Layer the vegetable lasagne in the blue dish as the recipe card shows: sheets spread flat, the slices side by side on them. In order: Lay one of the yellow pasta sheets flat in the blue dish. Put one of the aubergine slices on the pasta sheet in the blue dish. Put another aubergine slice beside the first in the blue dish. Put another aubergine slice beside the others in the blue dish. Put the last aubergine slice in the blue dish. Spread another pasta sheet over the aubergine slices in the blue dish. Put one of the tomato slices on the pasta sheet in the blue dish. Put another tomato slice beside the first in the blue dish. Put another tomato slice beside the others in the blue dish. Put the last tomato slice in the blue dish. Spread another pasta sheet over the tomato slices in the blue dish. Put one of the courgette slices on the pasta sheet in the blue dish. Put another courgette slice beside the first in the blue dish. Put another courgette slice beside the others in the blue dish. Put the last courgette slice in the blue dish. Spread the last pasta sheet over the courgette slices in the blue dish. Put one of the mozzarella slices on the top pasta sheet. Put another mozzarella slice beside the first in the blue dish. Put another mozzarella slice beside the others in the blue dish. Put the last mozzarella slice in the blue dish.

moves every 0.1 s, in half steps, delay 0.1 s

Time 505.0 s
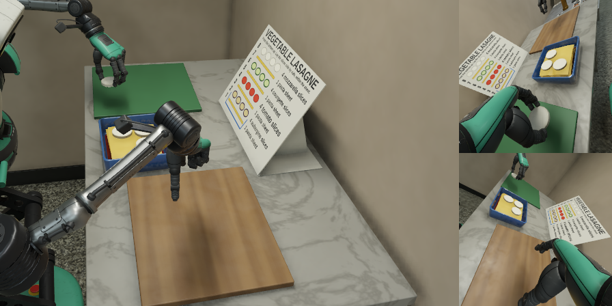C535 R487655441500600499512501599096t515488623i524604625m506606625r490540566l479539560e428638368 L422667571500600500413500549045t515486624i524426625m506425625r490459560l479460555e318624595

L527498413499502498500
L529498411
L529498408500502500500
L528498407499502498500
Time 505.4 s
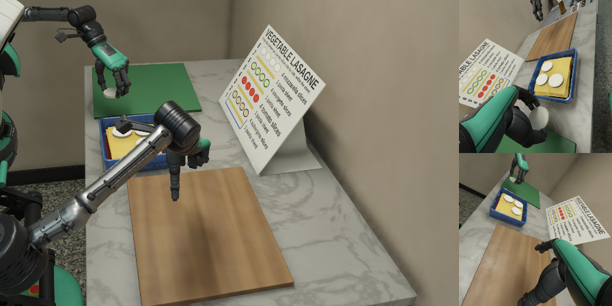C535 R487655441500600499512501599096t515488623i524604625m506606625r490540566l479539560e428638368 L428667554500600500413500550044t515486624i524426625m506425625r490459560l479460555e331635601

L529498408499502498500
L530498410500502500500
L529498411
L527498413500504500500
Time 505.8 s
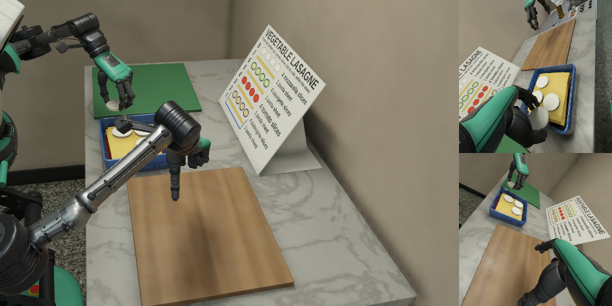C535 R487655441500600499512501599096t515488623i524604625m506606625r490540566l479539560e428638368 L434667533500600500414500551044t515485624i524426625m506425625r490459560l479460555e361656601

L527500413
L526502411
L524512412
L524526418499502498500e571512459
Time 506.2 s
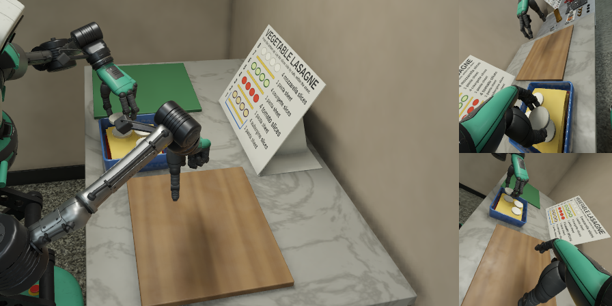C535 R487655441500600499512501599096t515488623i524604625m506606625r490540566l479539560e428638368 L439667518500600500415500552044t515485624i524426625m506425625r490459560l479460555e377660595

L521542442e539516471
L513550470
L505544490
L499532498
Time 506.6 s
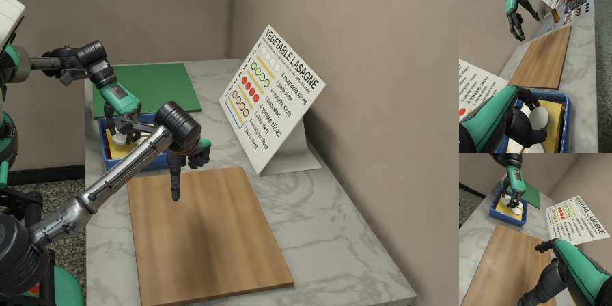C535 R488655441500600499512501599096t515488623i524604625m506606625r490540566l479539560e428638368 L443676507500600499415500553044t515485624i524426625m506425625r490459560l479460555e386663589

L498518501
hold
hold
L500498500
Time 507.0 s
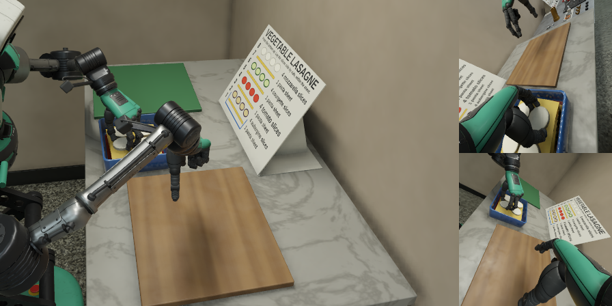C535 R487655441500600499512501599096t515488623i524604625m506606625r490540566l479539560e428638368 L443679507501600499415501553044t515485624i524426625m506425625r490459560l479460555e384665589

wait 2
L500500500
L500502500t499496500m501502500
L499506498
L498506501
L498506501
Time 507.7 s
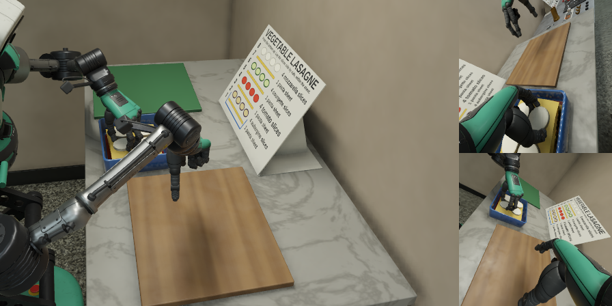C535 R487655441500600499512501599096t515488623i524604625m506606625r490540566l479539560e428638368 L443680507501600499415501553044t514485624i524427625m507425625r490459560l479460555e384666589

L498506501
L499506498
L500504500
L500504500
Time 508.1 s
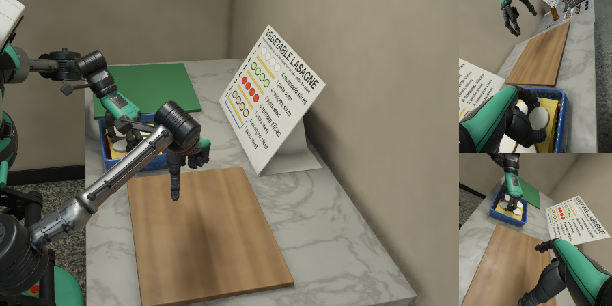C535 R487655441500600499512501599096t515488623i524604625m506606625r490540566l479539560e428638368 L443681507501600499415501553044t514485624i524427625m507425626r490459560l479460555e383666589

L500504500
L500504500
L500500500t501495500i500503500m500503499
hold
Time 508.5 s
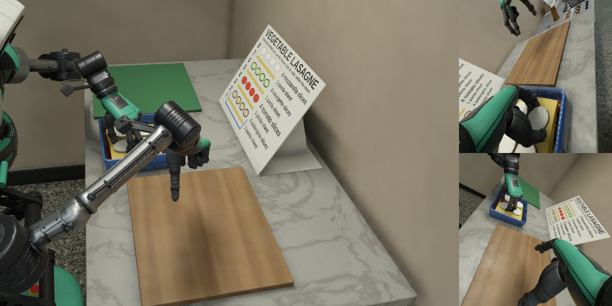C535 R487655441500600499512501599096t515488623i524604625m506606625r490540566l479539560e428638368 L443681507501600499415501553044t514485624i524427625m507426625r490459560l479460555e383666589

hold
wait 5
Lm499503500
Lt501497500i499500500m500501500r500500501l500500501
L499498498t501502500i500494500m500495500r500500502l500501502
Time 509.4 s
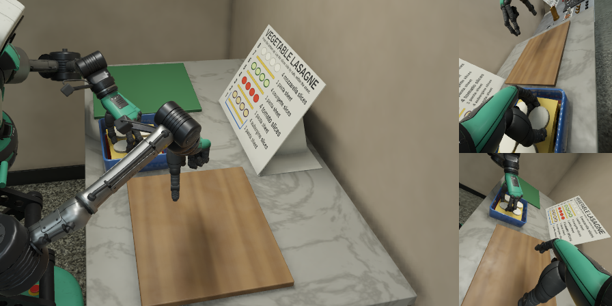C535 R487655441500600499512501599096t515488623i524604625m506606625r490540566l479539560e428638368 L443681507501600499415501553043t514485625i524427625m506426625r490459560l479460555e383666589

Lt501506500i500490500m500491500r500501505l500501504
Li500490500m500491500r500501505l501501503
Lr500500502l500500502
Lt500502500r500500501l500500501
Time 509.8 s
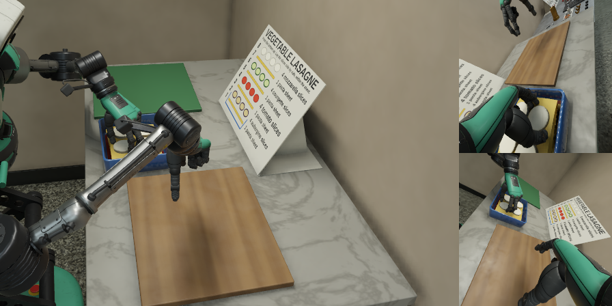C535 R487655441500600499512501599096t515488623i524604625m506606625r490540566l479539560e428638368 L443681507500600499415501553056t515489625i524418625m506418625r490460565l479461559e383666589

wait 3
L498498501
L498494501
L498492501
L500492500
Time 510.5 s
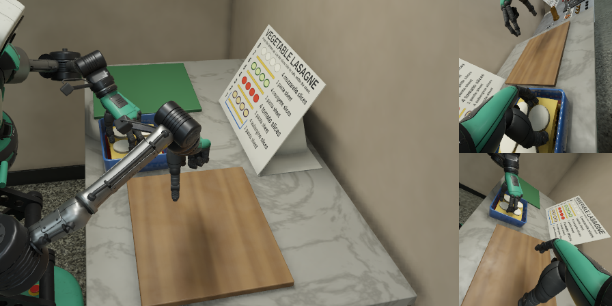C535 R487655441500600499512501599096t515488623i524604625m506606625r490540566l479539560e428638368 L442680507501600499415501553060t515491625i524415625m507415625r490460566l479461559e383666589

hold
hold
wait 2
L500484500
L502468499
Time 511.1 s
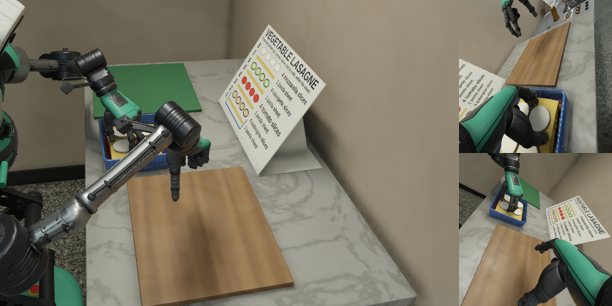C535 R487655441500600499512501599096t515488623i524604625m506606625r490540566l479539560e428638368 L442680507500600499415501553060t515491625i524415625m507415625r490460566l479461559e384666589

L502458499
L500462500501500502500
L498474501
hold
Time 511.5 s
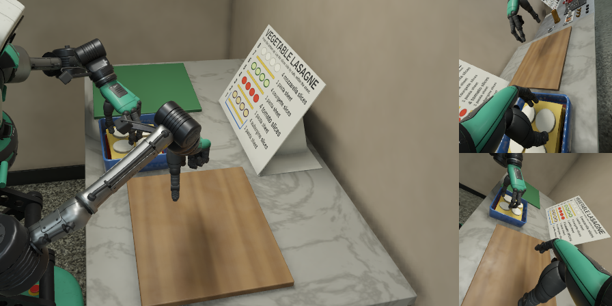C535 R487655441500600499512501599096t515488623i524604625m506606625r490540566l479539560e428638368 L443672507500600500415500553060t515491625i524415625m507415625r490460566l479461559e387663589

hold
hold
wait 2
L498490507t500504500i500496500m500496500
L496480514t500510500i500491500m500490500
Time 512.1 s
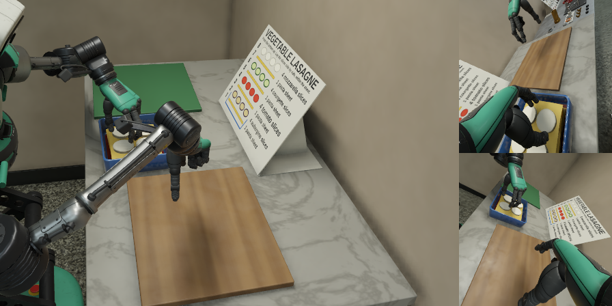C535 R487655441500600499512501599096t515488623i524604625m506606625r490540566l479539560e428638368 L443672508500600500415500553061t515491625i524415625m507415625r490460566l479461559e387662588

L491464524t500515500i500489500m500486500
L488452532t500516498i500485499m500483500
L482444550t500511498i500488499
L477444568
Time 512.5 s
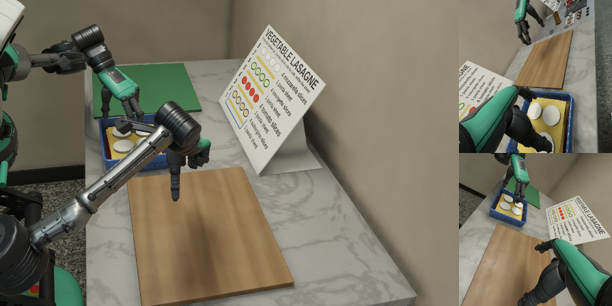C535 R487655441500600499512501599096t515488623i524604625m506606625r490540566l479539560e428638368 L440663514500600500415501553096t515510624i524396625m507396626r490460566l479461559e384658592

L473460585
L472480593t500501500
L472494599
L473496600
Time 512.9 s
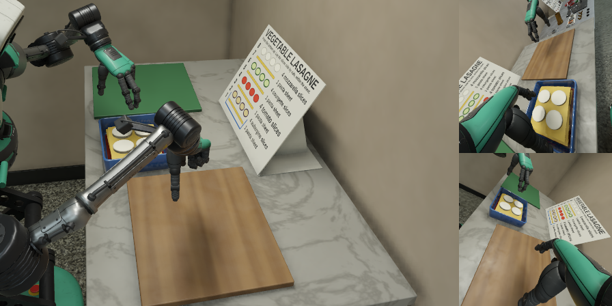C535 R487655441500600499512500599096t515488623i524604625m506606625r490540566l479539560e428638368 L436657530500600499415501553096t515512623i524395624m507394625r490460566l479461559e373656598

L474496597
L471496594503500500500e388458518
L468494594e383440509
L469494596
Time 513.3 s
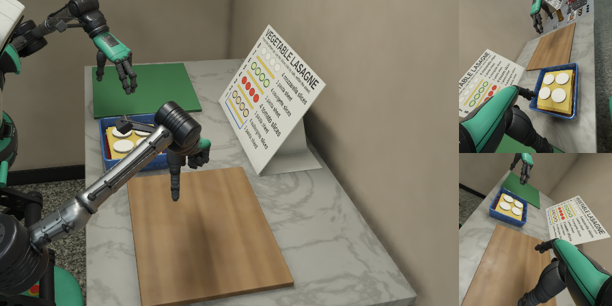C535 R487655441500600499512500599096t515488623i524604625m506606625r490540566l479539560e428638368 L430656549501600500415500553096t515512623i524395624m507394625r490460566l479461559e351651603

L471494594e382392484
L474494592e401392472
L477490584e430420471
L480488571e453450477
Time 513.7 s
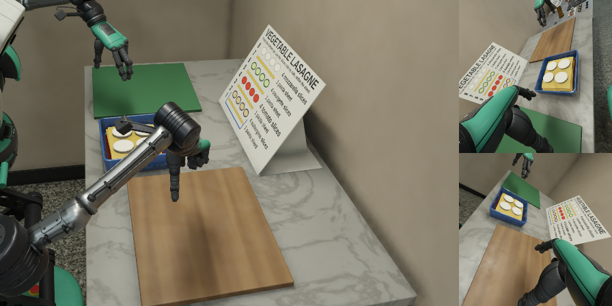C535 R487655441500600499512501599096t515488623i524604625m506606625r490540566l479539560e428638368 L425655568500600500415500553096t515512623i524395624m507394625r490460566l479461559e328631600

L482494553e473474484
L488500535
L495500518
hold
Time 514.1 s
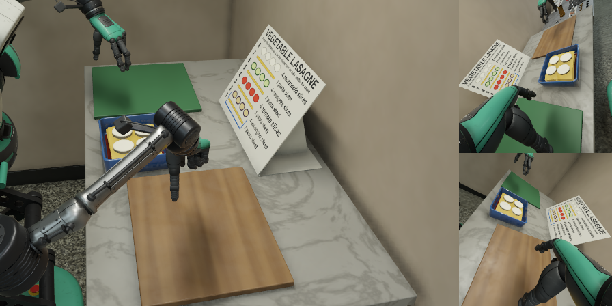C535 R487655441500600499512501599096t515488623i524604625m506606625r490540566l479539560e428638368 L422654578501600500415500553096t515512623i524395624m507394625r490460566l479461559e321624597

hold
hold
L500500500
hold
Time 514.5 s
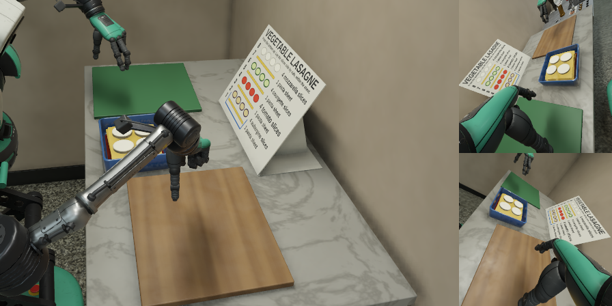C535 R487654441500600499512501599096t515488623i524604625m506606625r490540566l479539560e428638368 L421654578500600501415500553096t515512623i524395624m507394625r490460566l479461559e321624596

L503502500
hold
hold
hold
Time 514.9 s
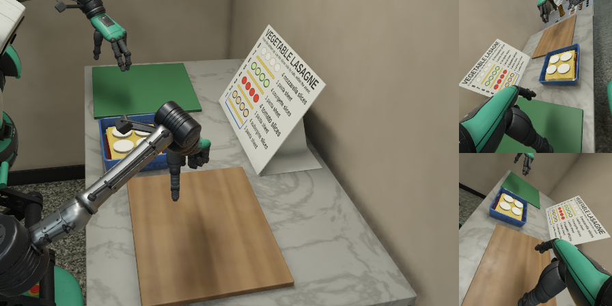C535 R487655441500600499512501599096t515488623i524604625m506606625r490540566l479539560e428638368 L422654578500600501415500553096t515512623i524395624m507394625r490460566l479461559e321624597

hold
hold
hold
hold
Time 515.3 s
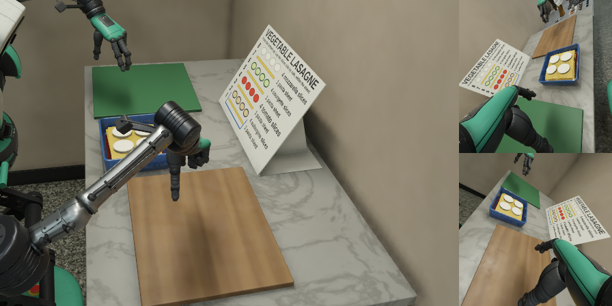C535 R487655441500600499512501599096t515488623i524604625m506606625r490540566l479539560e428638368 L422654578500600501415500553096t515512623i524395624m507394625r490460566l479461559e321624597

hold
hold
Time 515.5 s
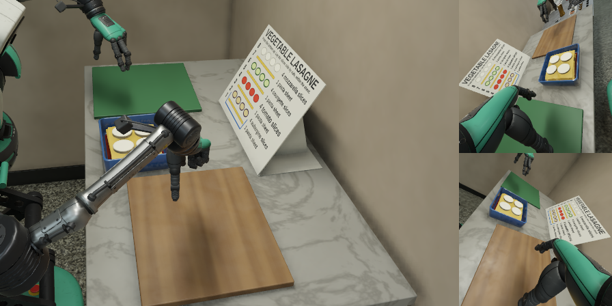C535 R487655441500600499512501599096t515488623i524604625m506606625r490540566l479539560e428638368 L422654578500600501415500553096t515512623i524395624m507394625r490460566l479461559e321624597

hold
hold
hold
hold
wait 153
done
